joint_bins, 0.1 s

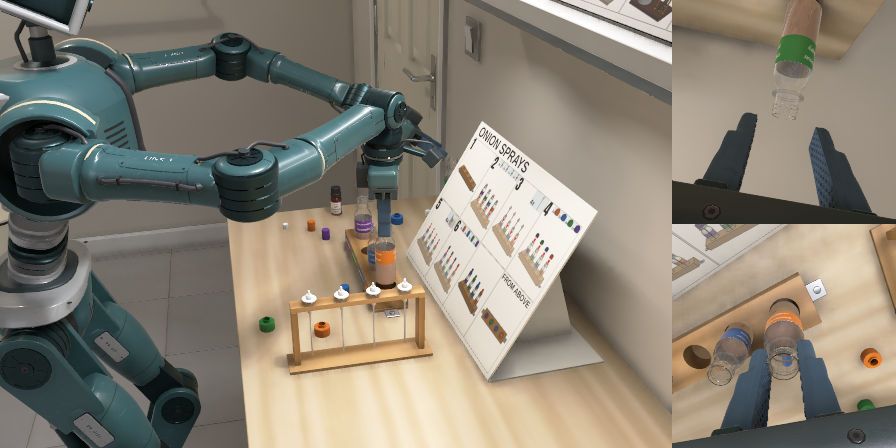R joints 88 29 -83 72 -94 95 -122, 562 -171 1000, 0 0 -100, -26 -97 0, 21. L joints 93 23 -113 57 -123 31 61, 766 189 987, 81 -5 -59, 6 100 0, 42. Torso joints 414. Base. Camera 301 -1313 1575, 14 89 -44, 98 -17 -4

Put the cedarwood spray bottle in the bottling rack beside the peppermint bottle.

126 128 127 128 127 126 128 1 128 128 128 128 128 128 128 97 128 128 128 128
